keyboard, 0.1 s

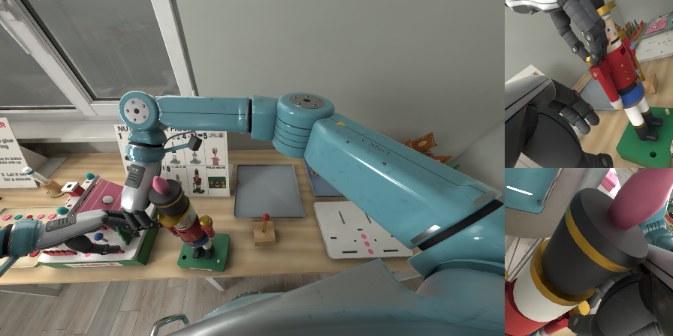R -206 357 175, 4 100 -3, -34 -1 -94, 18, tips 15 30 124, 24 63 125, 6 63 125. L -312 420 143, 36 93 0, -66 26 -71, 36, tips 15 -22 124, 24 -72 125, 6 -72 126. Base. Head -16 48. Camera 624, 0 74 67, 100 0 0

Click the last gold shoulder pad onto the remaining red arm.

R> a1 f1 x15
